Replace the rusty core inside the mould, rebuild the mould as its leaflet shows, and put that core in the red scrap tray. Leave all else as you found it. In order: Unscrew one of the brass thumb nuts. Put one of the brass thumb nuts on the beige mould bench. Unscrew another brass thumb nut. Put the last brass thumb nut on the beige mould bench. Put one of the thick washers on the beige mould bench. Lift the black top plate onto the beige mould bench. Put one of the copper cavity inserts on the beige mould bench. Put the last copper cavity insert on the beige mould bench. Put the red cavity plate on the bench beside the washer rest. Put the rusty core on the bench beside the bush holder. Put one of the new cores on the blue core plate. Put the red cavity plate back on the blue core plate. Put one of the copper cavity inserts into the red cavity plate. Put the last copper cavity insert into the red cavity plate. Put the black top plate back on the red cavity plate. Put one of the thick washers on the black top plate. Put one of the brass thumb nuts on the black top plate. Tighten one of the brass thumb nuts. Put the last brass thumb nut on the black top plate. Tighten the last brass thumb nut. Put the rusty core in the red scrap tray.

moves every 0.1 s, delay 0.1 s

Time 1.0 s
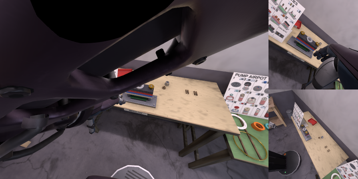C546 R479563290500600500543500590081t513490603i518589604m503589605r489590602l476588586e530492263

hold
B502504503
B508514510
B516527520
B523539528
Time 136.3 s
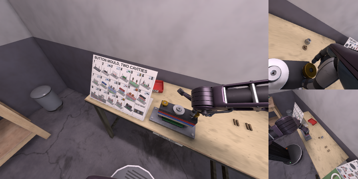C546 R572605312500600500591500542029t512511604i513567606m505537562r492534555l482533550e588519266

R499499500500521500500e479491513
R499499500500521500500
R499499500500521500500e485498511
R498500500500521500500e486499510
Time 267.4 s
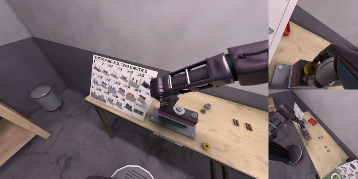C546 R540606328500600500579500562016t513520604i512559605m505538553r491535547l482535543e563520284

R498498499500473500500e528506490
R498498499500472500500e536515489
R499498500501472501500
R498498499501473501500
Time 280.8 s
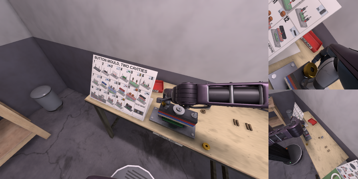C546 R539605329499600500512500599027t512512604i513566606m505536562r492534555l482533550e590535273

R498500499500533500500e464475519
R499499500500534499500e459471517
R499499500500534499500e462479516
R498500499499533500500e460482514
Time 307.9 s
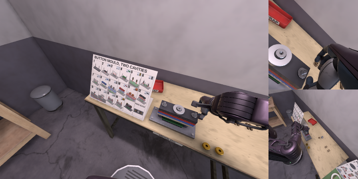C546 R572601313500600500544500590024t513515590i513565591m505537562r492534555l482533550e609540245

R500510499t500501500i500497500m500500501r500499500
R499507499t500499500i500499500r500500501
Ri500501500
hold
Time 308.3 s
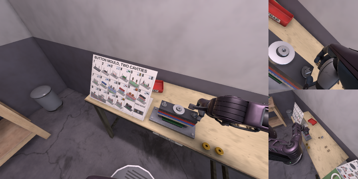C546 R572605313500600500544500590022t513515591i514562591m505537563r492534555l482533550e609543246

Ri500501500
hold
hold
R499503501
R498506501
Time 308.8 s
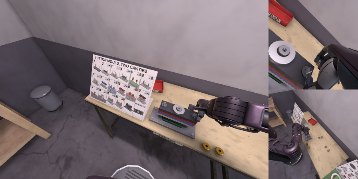C546 R572605313500600500544500590023t513515591i514564591m505537563r492534556l482533550e609543246

R498508501
R498508500
R498507500
R499506499
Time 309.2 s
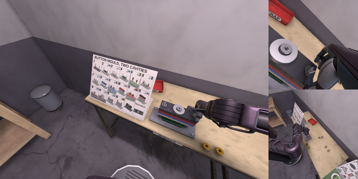C546 R572608313500600500544500590023t513515591i514564591m505537563r492534556l482533550e609544247

R499504500
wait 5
R498500499
hold
hold
hold
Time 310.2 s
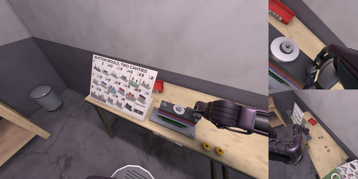C546 R571609313500600500544500590023t513515591i514564591m505537562r492534556l482533550e609545248

hold
Rm500499499
hold
R498501499
hold
hold
Rm499500501
hold
hold
Rm500500502
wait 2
R499498500503500505500
R500498500505500510500
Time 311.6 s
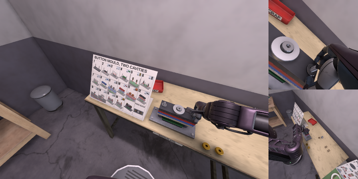C546 R571609313499600500544500590023t513515591i514564591m504536562r492534556l482533550e609546248

R500498500506500513500
R500499500506500513500m501500500
R500500500507500512500
R500501499507500512500
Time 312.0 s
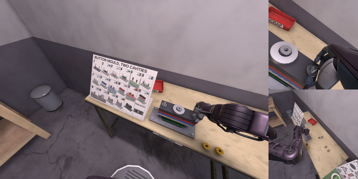C546 R571609314483598508544501590023t513515591i514564591m505536563r492534556l482533550e611548241

R499501499506500512500
R499501500506500512500
R499500500504500508500
hold
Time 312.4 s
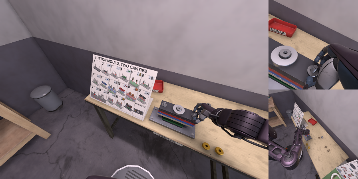C546 R571609314468593516544500590023t513515591i514564591m505536563r492534556l482533550e613552233

hold
hold
hold
R499501500
R499502500
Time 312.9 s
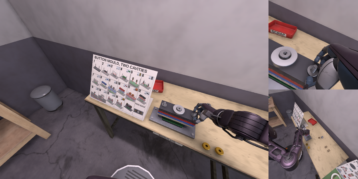C546 R571609314467593516544500590023t513515591i514564591m505536563r492534556l482533550e614553232

hold
R499502500
hold
R499502500
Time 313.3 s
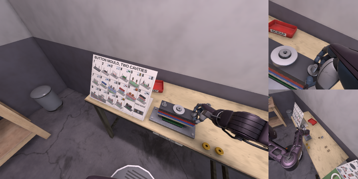C546 R571610314467593516544500590023t513515591i514564591m505536563r492534556l482533550e614553232

hold
R498502500
R498502500
R499502500
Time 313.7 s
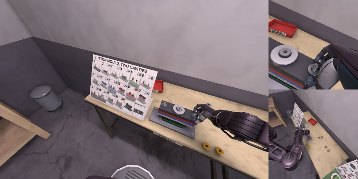C546 R571611314467593516544500590023t513515590i514564591m505536563r492534556l482533550e614554232

R499502500t501500500
R499500500
hold
Rt500501500
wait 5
R500500499
R499501499i499500501
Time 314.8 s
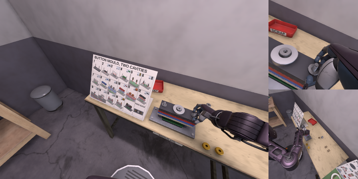C546 R571611314467593516544500590022t514515590i514564591m505536563r492534556l482533550e614554232

R499501500
Rt500499500
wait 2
Rt500504500i500495500
hold
Ri500495500
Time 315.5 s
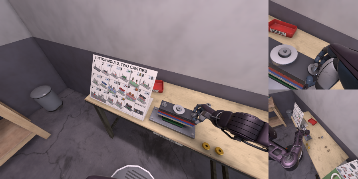C546 R571611314467593517544500590021t514516590i514562591m505536563r492534556l482533550e614554232

Rt500503500i500495500
Ri500495500
R499501500t500503500i500495500
Rt500503500i500501500
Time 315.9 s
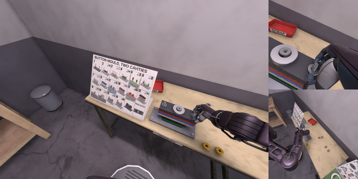C546 R571611314467593516544500590014t514520590i514556591m505536563r492534556l482533550e614554232

Rt500499500i500499500
Rt500502500i501497499m500500498r500500499
Rt500502499i501495498m500500497r500500497l501500498
Rt500503499
Rt500503499i501495498m500500497r500500497l501500498
Rm500500497l500500498
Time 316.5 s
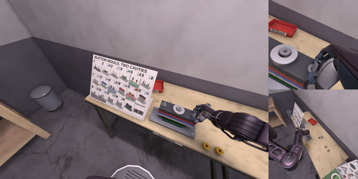C546 R571611314467593516544500590012t515521590i515556591m506536560r492534554l483533548e614554232

Rr500500498l500500498
R499499500m500500497r500500498l500500498
R499497500
R499495500m500500498r500501498l500501499
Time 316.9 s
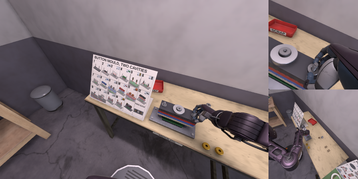C546 R571611313467593516544500590012t515522590i515556591m506536556r492534551l482533545e614554232

R499493500
R499492499
R499492500m500501499r500501499l500501499
R498493500
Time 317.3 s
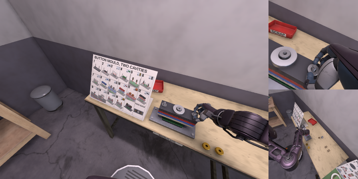C546 R571609313467593516544500590012t515522590i515556591m506536555r492535549l482534545e614553231

R498493500
R498493499
R499493499
R499493499
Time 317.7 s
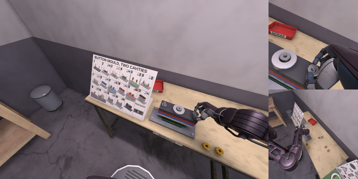C546 R571606313467593516544500590012t515522590i515556592m506537554r492535549l482535544e614552231

R499493500
R499493500
R499495501
hold
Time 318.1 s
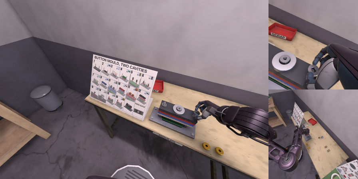C546 R571604314467593516544500590012t515522590i515555591m506537554r492535549l482535544e614551231

R498499500
hold
hold
R510500495
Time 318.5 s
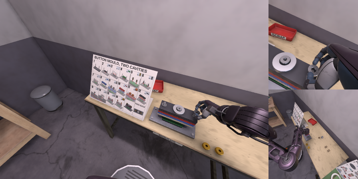C546 R571603314467593516544500590012t515522590i515555591m506537554r492535549l482535544e614551231

R521500491
R530501487
R530503488t500503499i500496499
R529511491
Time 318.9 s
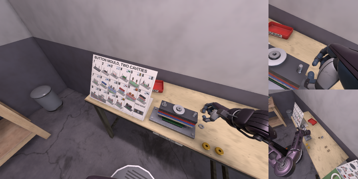C546 R579604310467593516544500590008t515524589i516551590m506537554r492535549l482535544e614551224

R497499501t500503501i500498502m500499508r500499507l500498506
Rt500503501i500498502
Rt500503501i500497501
R498500500t500503501i500496501
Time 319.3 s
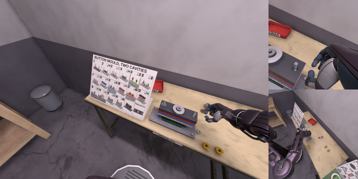C546 R580604310467593516544500590002t515527590i516548591m506536561r492534555l482533549e614552221

Rt500504500i501495500
Rt500504500i501495500
Rt500499500i500501500
R494497503499500499500t500495500i499509500
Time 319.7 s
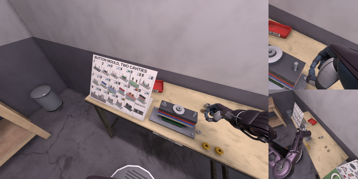C546 R580604310467593516544500590000t515531591i516543592m506536562r492534555l482533550e614552221

R487492505499500498500t499500500i499505500
R482488507499500497500t500494500i499509500
R480487508499500496500t500498500i499502500
R475490512498500495500t500493501i499507500
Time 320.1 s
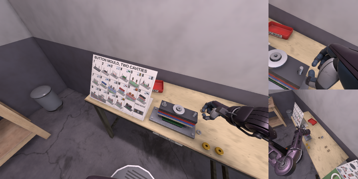C546 R576601311469594515544500590005t514527591i515552592m506536562r492534555l482533550e614551225

R467494516497500494500t500497500i500502500e492487543
R462497519497500494500t499494500i499506500
R460498519497500494500t500498499i500502499
R460498518498500495500t499495500i499505500
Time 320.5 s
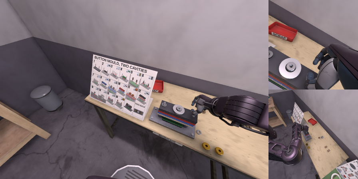C546 R564599317476596512544500590013t514521591i514557592m506536562r492534555l482533550e611546240

R460499517497500494500t500498500i500502500e476489550
R460500517497500494500t499495500i499505500e471482548
R459500517497500494500e464474547
R466503514t500497500e467475536
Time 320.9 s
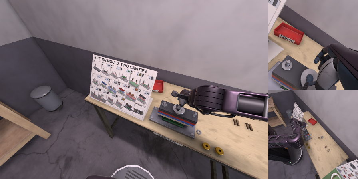C546 R549599324484598508544500590020t513517591i514562592m506536562r492534555l482533550e602542260

R476506509499500498500
R485509506
R488509505
R491510504
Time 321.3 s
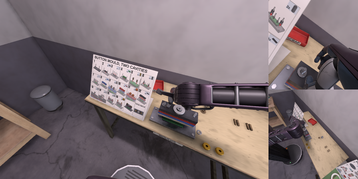C546 R541601328486599506544500590023t513515591i513564592m506536562r492534555l482533550e593536271

R494510502
R497511501
R499511500
R499511500
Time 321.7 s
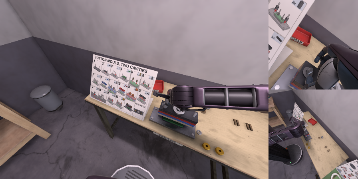C546 R539605329486599506544500590023t514515591i513564592m506536562r492534555l482533550e591539273

R499510500
R499507500
hold
hold
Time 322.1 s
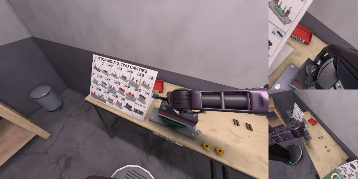C546 R539609329486599506544500590023t514515591i513564592m506536562r492534555l482533550e591542274

R499500499
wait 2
R499501499
R499502499
R499502499
R499502499
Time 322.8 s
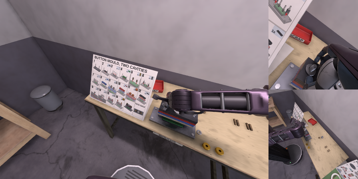C546 R540609329486599507544500590023t514515591i513564592m506536562r492534555l482533550e591542274

hold
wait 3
R499500500
R499501500
hold
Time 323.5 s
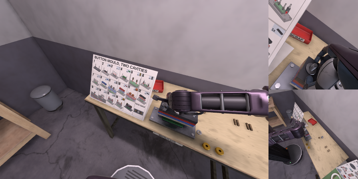C546 R540610328486599507544500590023t514515591i513564592m506536562r492534555l482533550e591543274

R498501499
R498501499
R498502499
hold
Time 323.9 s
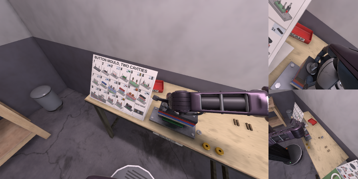C546 R540611328486599507544500590023t514515591i513564592m506536562r492534555l482533550e591543274

R499501500
R499502500
Re499498501
R499500500
hold
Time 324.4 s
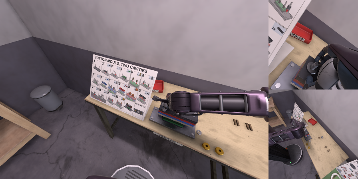C546 R540611329486599507544500590023t514515590i513564591m506536562r492534555l482533550e591543275

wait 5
Rt499500500
hold
hold
R499501500
hold
hold
Rt501504500i501495500
hold
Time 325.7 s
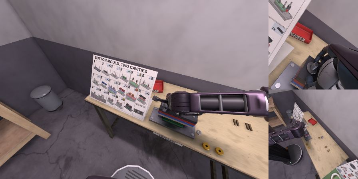C546 R540611329486599507544500590022t513515590i513563591m506536562r492534555l482533550e591543275

Rt501504500i501495500
Rt500503500i500495500
hold
Rt500502500
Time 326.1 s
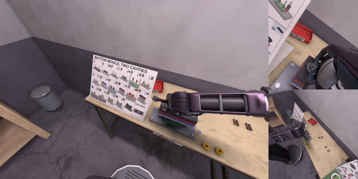C546 R540612329486599507544500590014t514520590i514557591m506536562r492534555l482533550e591543275

Rt501503500i500501500
R498501499
Rt500499500i500498500
Rt500501500i501495499m500500498r500500498l500500499
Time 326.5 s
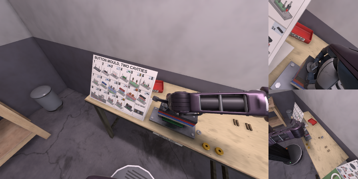C546 R540612328486599507544500590012t514522590i514557591m506536562r492534555l482533550e591543275

Rt500502500m500500497l501500498
R499500500t500503499i501495499r500500497
R498498500m500500497l501500498
R498496500r500500498l500500498
R498494500i500496499m500500497r500500498l500500498
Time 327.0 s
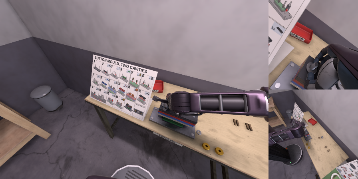C546 R540612328486599506544500590011t514522590i515555591m506536559r492534553l483533548e591543275

R498493499t500501500i500497499r500500498l500501499
R498493499m500501499r499501499
hold
Rm500500501
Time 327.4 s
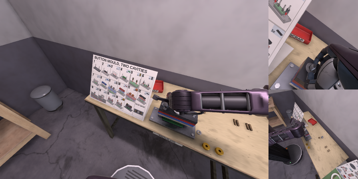C546 R540609328486599507544500590011t514523590i514556592m506537556r492534550l482533546e591541274

hold
hold
hold
hold
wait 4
